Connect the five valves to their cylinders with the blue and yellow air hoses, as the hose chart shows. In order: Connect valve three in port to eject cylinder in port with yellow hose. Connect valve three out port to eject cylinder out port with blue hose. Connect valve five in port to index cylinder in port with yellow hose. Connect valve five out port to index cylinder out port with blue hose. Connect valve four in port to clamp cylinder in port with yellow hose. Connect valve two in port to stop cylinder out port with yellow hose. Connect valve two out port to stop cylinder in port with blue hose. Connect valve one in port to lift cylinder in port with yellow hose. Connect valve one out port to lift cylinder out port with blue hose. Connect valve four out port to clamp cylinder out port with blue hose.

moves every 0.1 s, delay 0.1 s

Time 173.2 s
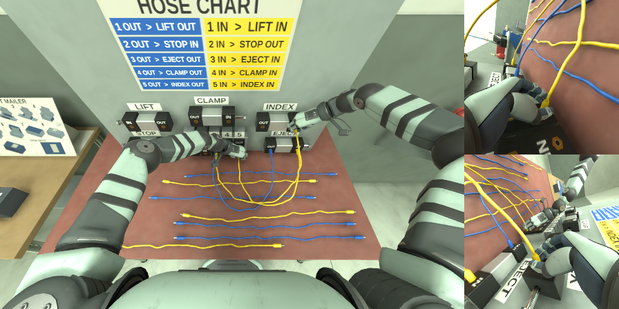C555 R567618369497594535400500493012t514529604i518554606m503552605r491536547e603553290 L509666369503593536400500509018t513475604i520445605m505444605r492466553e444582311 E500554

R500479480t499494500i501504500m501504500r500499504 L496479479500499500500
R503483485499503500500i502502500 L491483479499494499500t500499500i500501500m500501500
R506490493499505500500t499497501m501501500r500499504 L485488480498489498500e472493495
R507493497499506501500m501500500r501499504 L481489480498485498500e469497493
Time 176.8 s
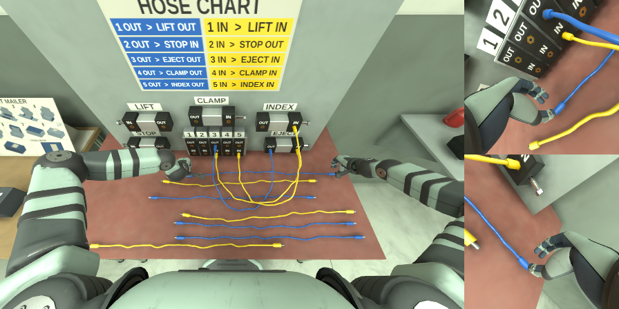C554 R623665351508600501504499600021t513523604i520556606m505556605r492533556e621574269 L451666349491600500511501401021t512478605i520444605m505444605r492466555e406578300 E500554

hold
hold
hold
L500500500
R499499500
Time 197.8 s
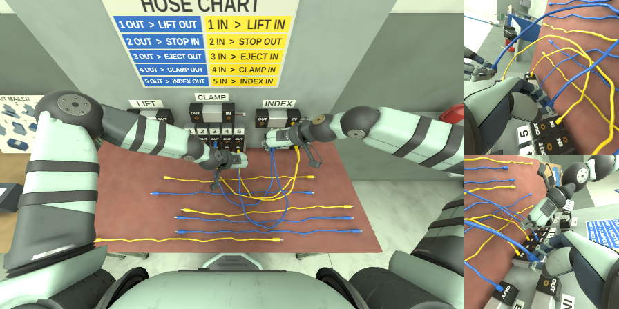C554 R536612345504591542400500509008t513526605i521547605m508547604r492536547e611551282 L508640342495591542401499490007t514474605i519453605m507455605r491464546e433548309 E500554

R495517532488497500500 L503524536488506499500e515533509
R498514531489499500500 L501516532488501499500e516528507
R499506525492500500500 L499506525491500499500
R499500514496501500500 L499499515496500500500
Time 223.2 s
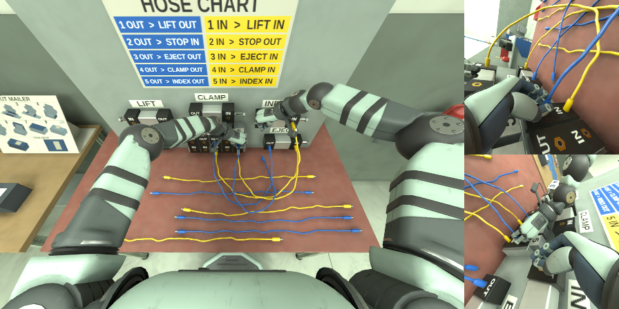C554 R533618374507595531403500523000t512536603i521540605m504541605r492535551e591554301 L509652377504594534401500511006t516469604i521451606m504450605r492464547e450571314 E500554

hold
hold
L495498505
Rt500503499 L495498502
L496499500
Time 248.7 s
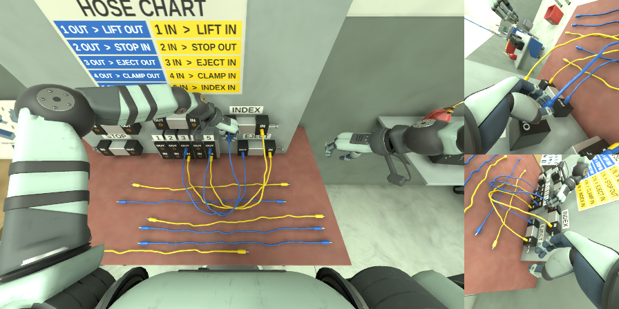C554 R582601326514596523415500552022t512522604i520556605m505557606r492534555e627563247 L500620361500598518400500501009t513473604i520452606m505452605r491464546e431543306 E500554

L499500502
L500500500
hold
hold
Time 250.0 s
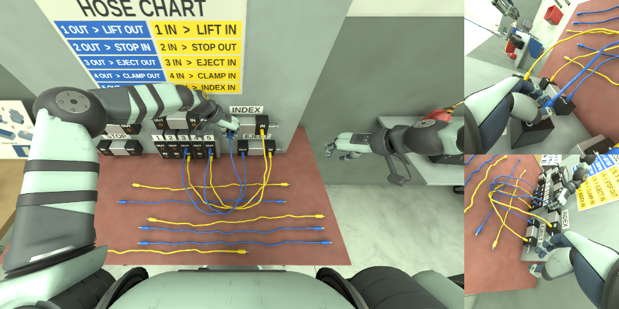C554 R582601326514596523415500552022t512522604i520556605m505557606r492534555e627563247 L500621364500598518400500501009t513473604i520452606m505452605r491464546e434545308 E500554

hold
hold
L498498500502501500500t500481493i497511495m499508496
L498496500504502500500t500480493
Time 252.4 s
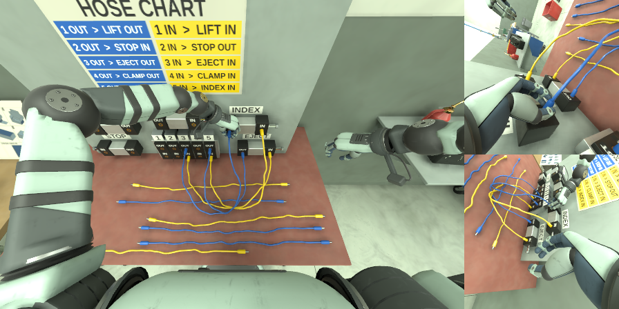C554 R582601326514596523415500552022t512522604i520556605m505557606r492534555e627563247 L500620366501596528400500502011t514475605i524452605m507451605r491464546e432543306 E500554

R499499498 L498501495505499499500t500504500i501495500m500496500
L498500497t499503500i499494500m500495500r500501504
L499500498501500500500t499501500i498495500m499495500
Lt499499500i497498501m499498501r500501504
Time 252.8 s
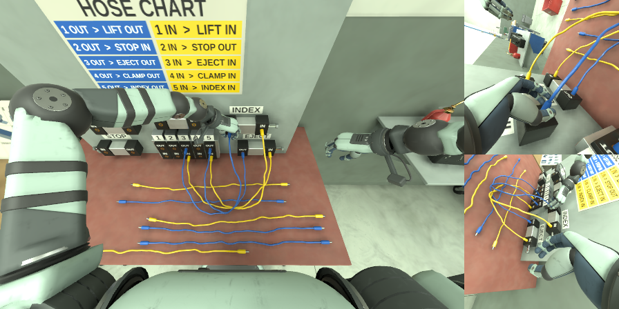C554 R582601326514596523415500552022t512522604i520556605m505557606r492534555e627563247 L499620364501594535400501501018t514478605i524447605m507447604r491464547e429542306 E500554

Lr500501504
Lt499499500i498500500r500501504
Lr500501504
L498499498t500497500i499504500m500503500
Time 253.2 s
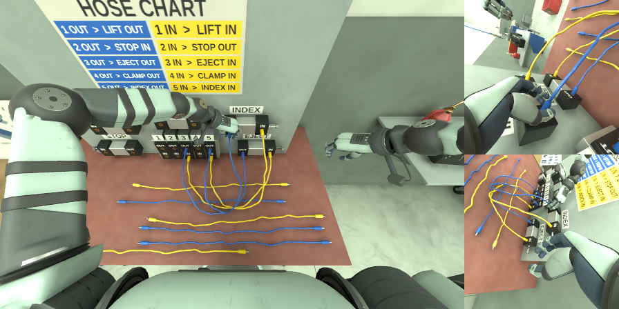C554 R582601326514596523415500552022t512522604i520556605m505557606r492534555e627563247 L500621364501594535400500501019t513477605i520445605m506445605r492466554e430542306 E500554

Lt500495500i500505500m500505500
L498499498t500495500i500505500m500505500
Lt500495500i500506500m500506500
Lt500499500i500506500m499500500
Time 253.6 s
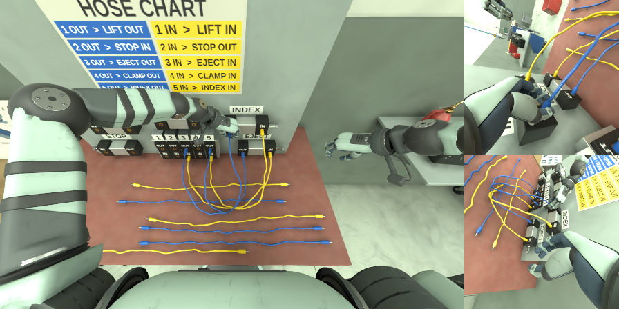C554 R582601326514596523415500552022t512522604i520556605m505557606r492534555e627563247 L499620364501594535400501501011t513473605i520450606m506449606r492466555e429542305 E500554

Lt501490497i499505498m499506497
L498499499t503476490i498510495m499512494r500500498
Lt505465480i496516491m499518490
Lt505464479i496517491m499519489r500500497
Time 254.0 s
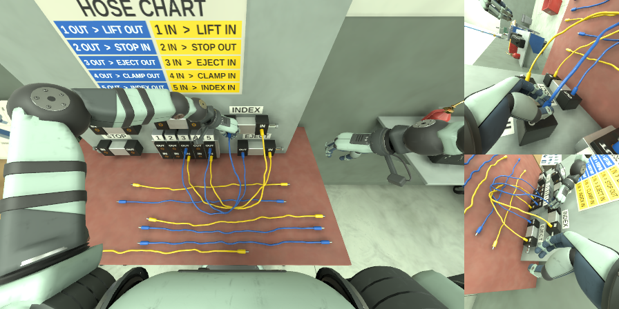C554 R582601326514596523415500552022t512522604i520556605m505557606r492534555e627563247 L499620364501594535400500501008t513471604i520452605m505450605r492466555e429542305 E500554

L499498499t505466480i498519491
Lr500500498
L498498501500501500500t505466480r500500498
L498497503r500500498
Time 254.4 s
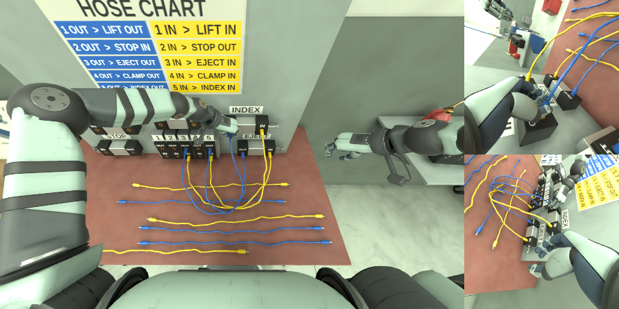C554 R582601326514596523415500552022t512522604i520556605m505557606r492534555e627563247 L500620364501594535400500502006t512469604i518451605m503450605r492466552e429541305 E500554

L497497505501501500500
L496498506501501500500r500500498
hold
hold
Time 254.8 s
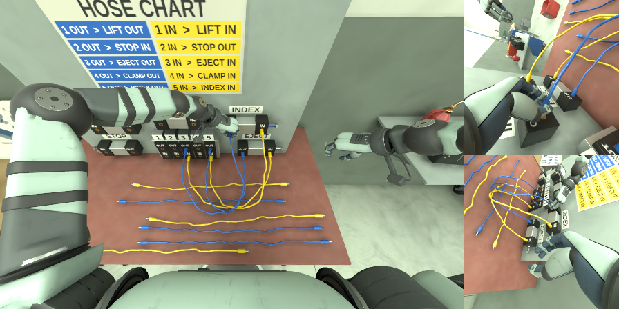C554 R582601327514596523415500552022t512522604i520556605m505557606r492534555e627563248 L500620365502594534400500505006t513469604i517450605m503450605r492466550e430542307 E500554

Lr500499498
L496498505501500500500
L495498506502501500500
L494499507502501500500
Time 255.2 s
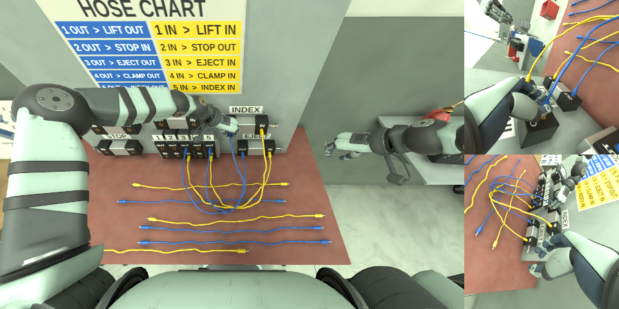C554 R582601327514596523415500552022t512522604i520556605m505557606r492534555e627563248 L499620365502594534400500506006t513469604i517450605m503450605r492465547e430542307 E500554

L494499508501500500500i499521490r500499500
L494499508
L495499508501499500500
hold
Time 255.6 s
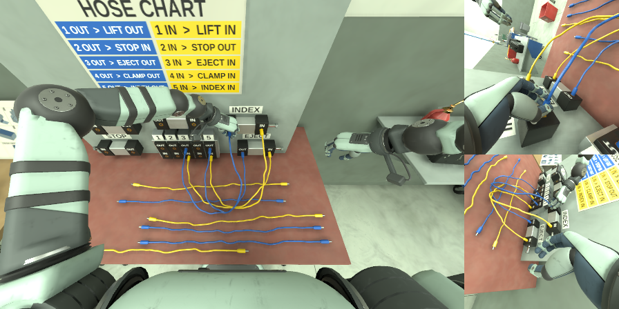C554 R582601327514596523415500552022t512522604i520556605m505557606r492534555e627563249 L499620366503594534400500508005t515468604i522451605m504449605r492464547e430543307 E500554

hold
hold
hold
hold
hold
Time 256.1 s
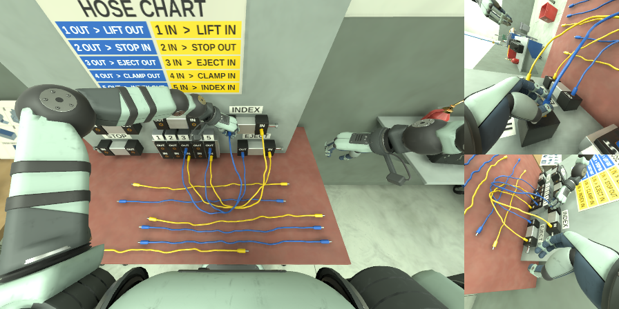C554 R582601327514596523415500552022t512522604i520556605m505557606r492534555e627563249 L499620366503594534400500509005t515468604i523452605m504450605r492464547e430543307 E500554

hold
L495500507501500500500
L494500509
L494500510501500500500
L494500511
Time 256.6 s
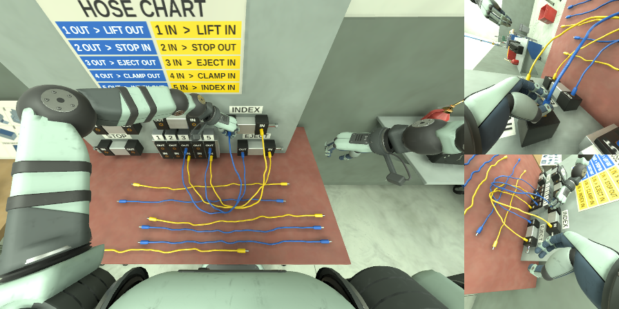C554 R582601327514596523415500552022t512522604i520556605m505557606r492534555e627563249 L499620367504594534401500510005t515468603i523452605m504449605r492464547e430543308 E500554

L494500512502499500500
L494500512
Li493519491m500520489
hold
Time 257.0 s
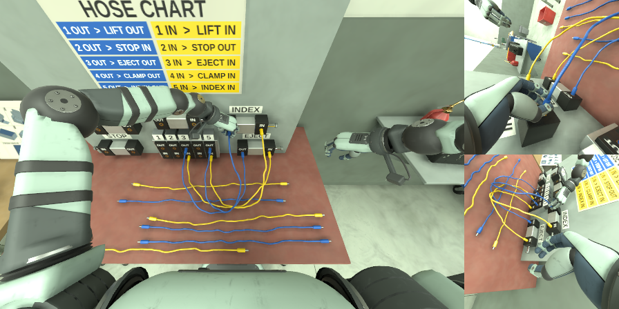C554 R582601327514596523415500552022t512522604i520556605m505557606r492534555e627563250 L498620368504594534401500512005t516468603i523451605m504449605r492464547e431544309 E500554

hold
L494500511
hold
hold
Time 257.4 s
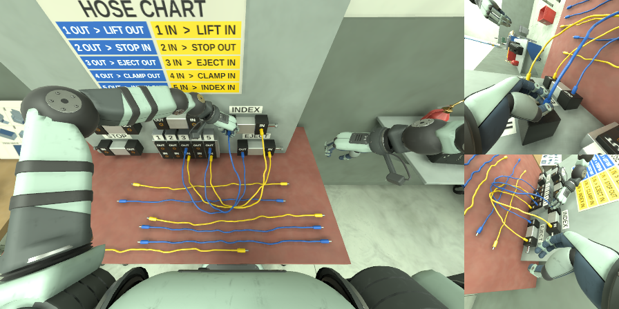C554 R582601327514596523415500552022t512522604i520556605m505557606r492534555e627563249 L498620368504594535401500512005t516468603i523451605m506449605r492464547e431544308 E500554

hold
hold
hold
L495499503
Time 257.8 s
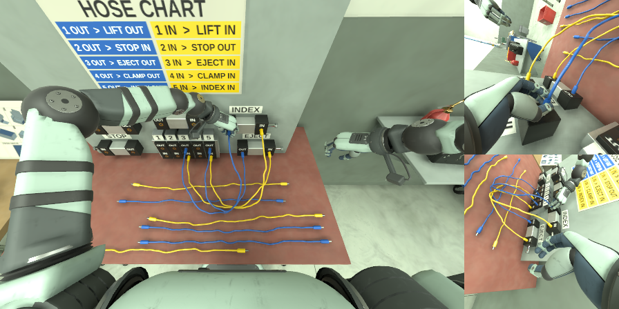C554 R582601327514596523415500552022t512522604i520556605m505557606r492534555e627563249 L498620368504594535401500512005t516468603i523451606m506449605r492464547e431544308 E500554

L496499500
L497500497
L498499494
L498499493
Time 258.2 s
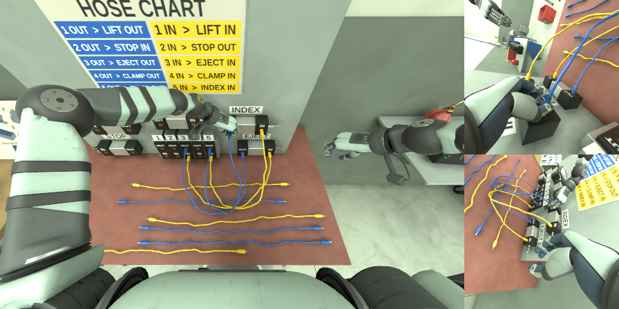C554 R582601327514596523415500552022t512522604i520556605m505557606r492534555e627563248 L498620366504593535401500511005t515468603i523451605m506449605r492464547e430543306 E500554

L499499493
L499499493
hold
hold
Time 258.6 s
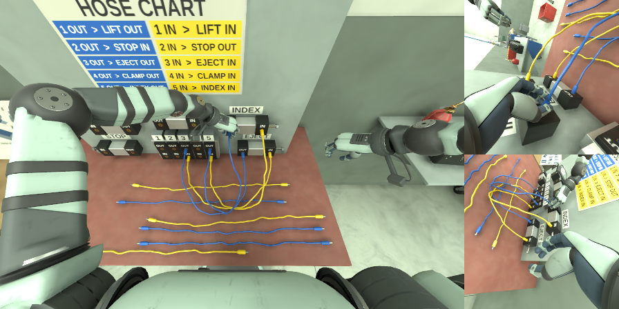C555 R582601326514596523415500552022t512522604i520556605m505557606r492534555e627563246 L499620365503593536400500510005t514468603i522452605m506449605r492464547e430542305 E500554

hold
L499499496t504466480m498520490
L499499497t503471484i495515493m498518491r500500501
Lt501487495i497506497m499508496r500501504
L499497496t499505500i497495500m499498499r500501504
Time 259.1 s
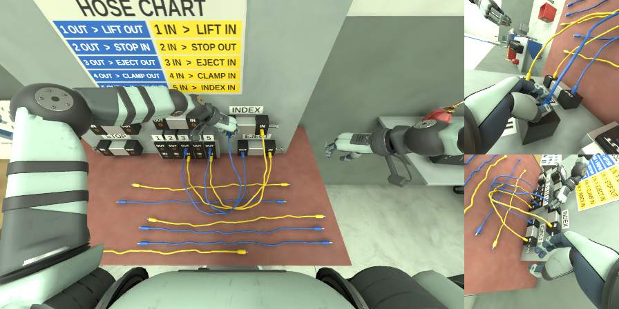C554 R582601326514596523415500552022t512522604i520556605m505557606r492534555e627563247 L499620366503593536400500510006t514469604i523452605m508449605r492464548e430542305 E500554

L499493493t498509501i498492500m498495500r500502506e497500499
L498487490t499509501i498493500m499495500r500501505
L497481484
R498500499 L496480480t500502500i500499500m500499500
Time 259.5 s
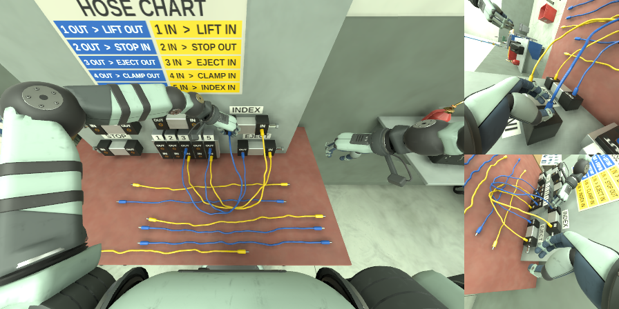C554 R582601326514596523415500552022t512522604i520556605m505557606r492534555e627563247 L498615362503593536401500510022t512478605i520443605m505443605r492466555e427539303 E500554

R496507501500504501500 L484490484499495499500
R494515503499507501500 L469501489498490498500m500501500
R491519504499509501500 L459507491497487498500
R489520504500511502500 L456510491497484498500
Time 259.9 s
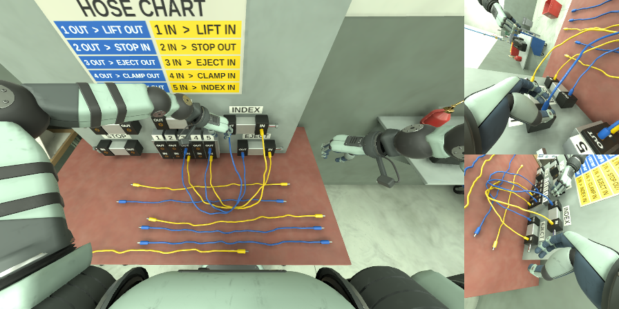C554 R581606328515597521419500558022t512522604i520556605m505557606r492534555e627563248 L489613357501594534400502500022t513478604i520443605m506444605r492466555e419536299 E500554

R491519503500512502500 L459510492498483498500
R493517502499512502500 L464510492498483498500e473509486
R494515501499511502500 L469509492497483497500
R494513502500511502500 L471510493497483497500
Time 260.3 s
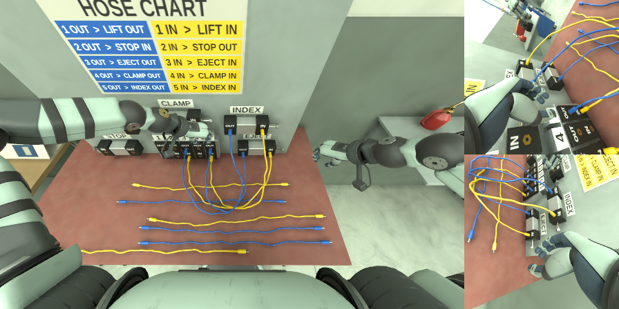C554 R578614329515597517431498572022t512522604i520556605m505557606r492534555e627564250 L472618354496595530404505474022t513478604i520444605m505444605r492466555e406538292 E500554

R494512502500511502500 L471511494497484498500
R495512502499510502500 L471512494497483498500
R495512502499510502500 L470512494498483498500
R494513502500511502500 L468513494498483498500
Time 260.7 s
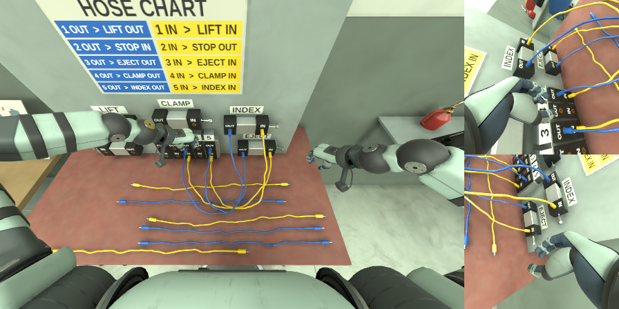C554 R575620331514598513444497583022t512522604i520556605m505557606r492534555e627563253 L459623351493597524414506449022t513478604i520444605m505444605r492466555e398542287 E500554

R493516503500511502500 L466514493497483498500
R492519503499512502500 L463516492497483498500
R491522504499513502500 L459519491498484497500
R490524505499513502500 L456521491498485498500e479521478
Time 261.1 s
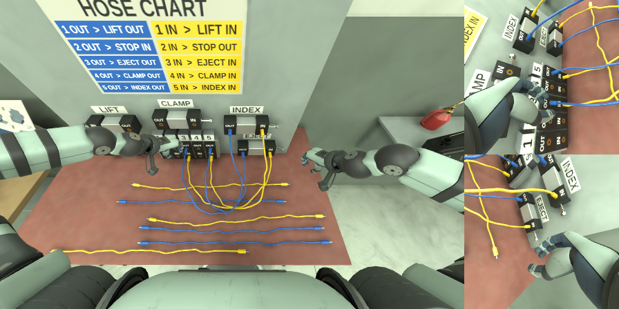C554 R572628332513599509460497591022t512522604i520556605m505557606r492534555e625561259 L444630348491598518430506429022t513478604i520444605m505444605r492466555e390546280 E500554

R491522504499511502500 L455521491498485498500
R492521503500510502500 L455521490497486498500
R492520503500510502500 L456521490497486498500
R493520504499509502500 L455521491498486498500
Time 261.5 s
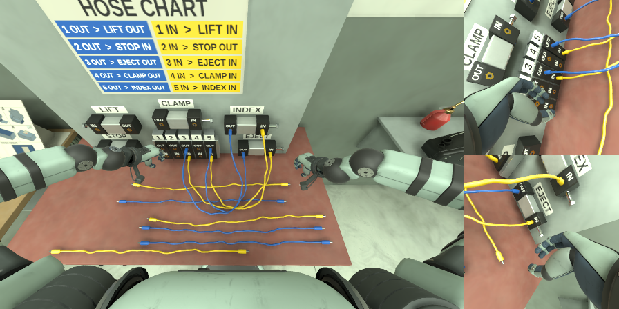C554 R568640335511599506478497598022t512522604i520556605m505557606r492534555e620561272 L422641344491599511451505413022t513478604i520444605m505444605r492466555e381557267 E500554

R493520504499508501500 L455522491498486499500
R493520503500508501500 L456522491498486499500
R493523504500509502500e487511521 L456522491498486498500
R492527504499510502500e484515524 L459524490498487498500
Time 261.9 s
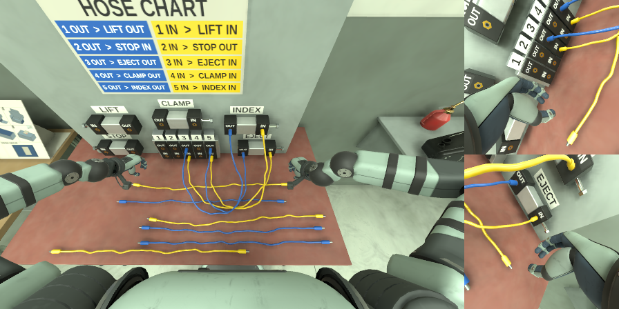C554 R565650337510599503491498600022t512522604i520556605m505557606r492534555e614564282 L402652340492599506470503404022t513478604i520444605m505444605r492466555e377563260 E500554

R493529503499508501500 L467527492499489499500
R495529502500506501500 L476529495499492499500
R498526501 L489525498
R501520499 L498519498500499500500
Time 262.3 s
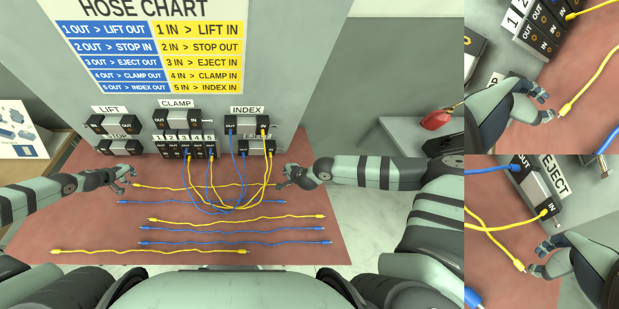C554 R563661338508600501501499600022t512522604i520556605m505557606r492534555e609569288 L391663338493600503482501402022t513478604i520444605m505444605r492466555e378566261 E500554

R502510498 L502510498
R501503498 L502502499
hold
hold
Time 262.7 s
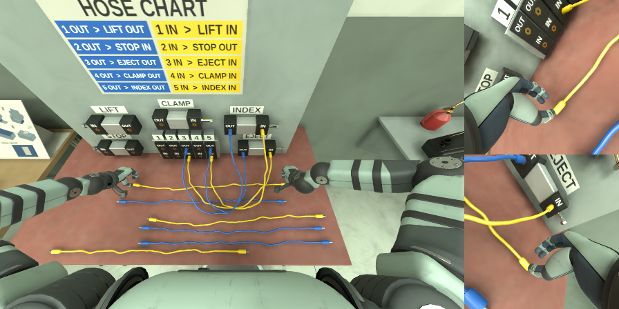C554 R562665338508600501501498600022t512522604i520556605m505557606r492534555e608572290 L390667338493600503483502402022t513478604i520444605m505444605r492466555e379567265 E500554

R501499500
hold
L501498499
hold
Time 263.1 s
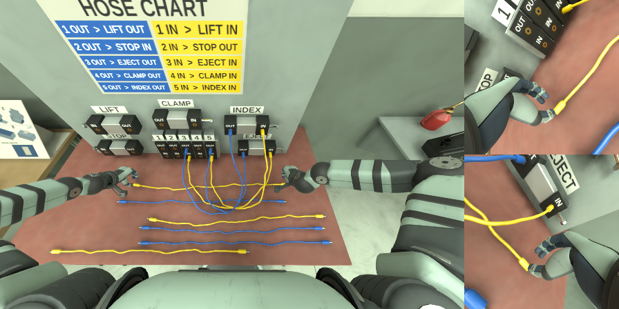C554 R563665338508600501501499600022t512522604i520556605m505557606r492534555e608572289 L391667338493600503482502402022t513478604i520444605m505444605r492466555e379567265 E500554

hold
L501499499
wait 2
R501508499499501500500 L504506498500499500500
R502516498498501500500 L506513497499499501500
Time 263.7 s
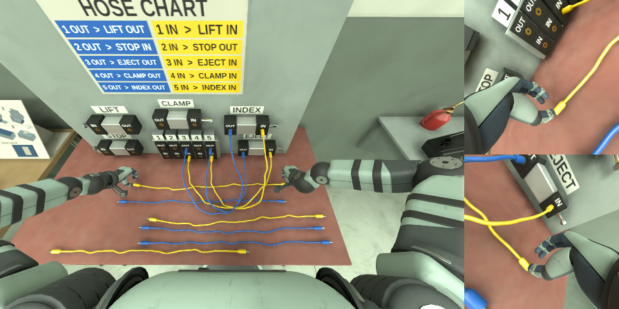C554 R563666339508600501501499600022t512522604i520556605m505557606r492534555e607572290 L391668338493600503483502401022t513478604i520444605m505444605r492466555e379567266 E500554

R501519498498500500500 L504517498499499501500
R501519499 L503517499
R501517499 L502515498
R501512499 L500511499
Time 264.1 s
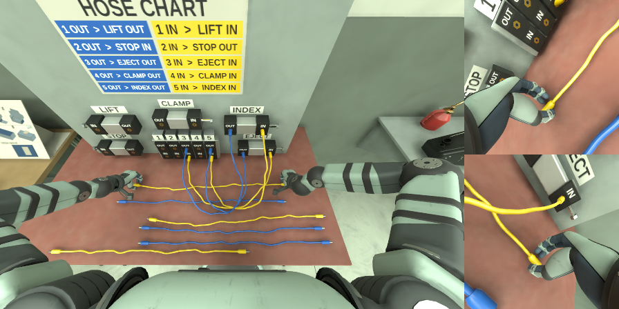C554 R563675338508600499502501600021t512522604i519555604m505556606r492534555e605576292 L392675338492600502484501401021t512478604i520444605m505444605r492466555e382570272 E500554

R500507497 L500506498
R501507497499500500500i501501501m500500499 Lt500499500
Rt501500500
Rt501502500i500501501m500498499
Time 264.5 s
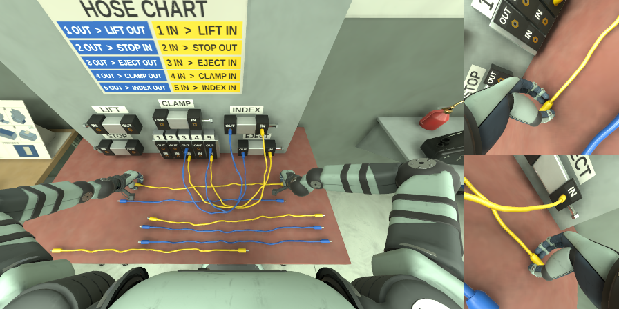C554 R563675340508600500502500600021t512522604i520555605m505556605r492534555e605577293 L392676339492600502484501401021t512478604i520444605m505444605r492466555e382571274 E500554

R500508498t501507499i500499500m500495499r500500498 Li500501500m500502500
R500507497502500500500t502513497i500497499m500493498e502507497 L499506498498500500500t501496500i500504500m500505500
R501507497504500499500t502516496i500495499m499493498r500500497e504509495 L499507498m500505500
R502507499503500499500e501506498 L500507498498500501500t501495500i500504500m500505500
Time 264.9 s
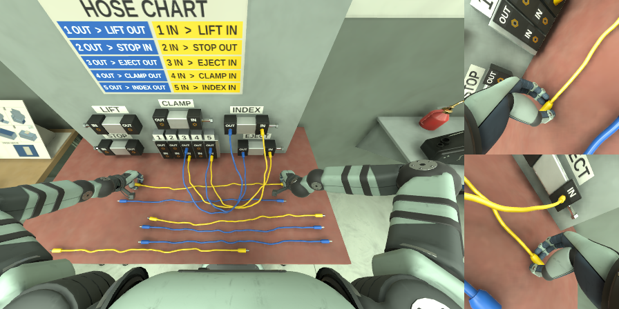C554 R563675339508600502502497600013t511526603i519553604m505551603r492534554e605577293 L392676340493600502484500401019t512478604i520446605m505447605r492466555e382571275 E500554

R501506500i500497499m500495498r500500498 Lt501495500i500505500m500506500
Rt502510497m500495499r500500498 Lt500495500m500506500
Rr500500498 Lt500497500i500505500m500504500
Rt503511497i499497499r500500498 Lt500499500i500506500m500500499
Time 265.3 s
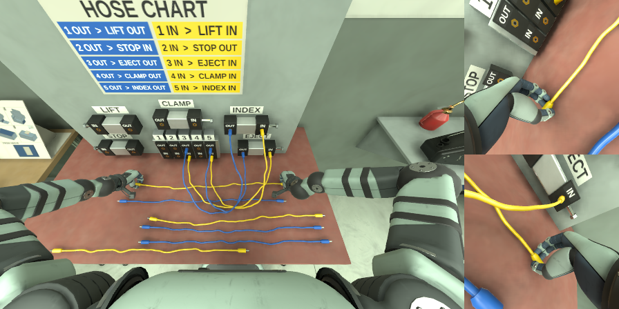C554 R563675339508600504502496600010t511529603i520552604m505551604r492534551e606578292 L393676340492600501484500401012t512476605i520449606m506452606r492466555e383571275 E500554

Rm500495498r500500498 L499507495i500506500
R501502500 L499504495i500507499
R501498500501500499500 L499500494t500496499i500504499m500502499e497499494
R499491500501500497500t502511497i500496499r500501499 L501493494499501504500t501489497i499504498m499505498r500500499e495497492
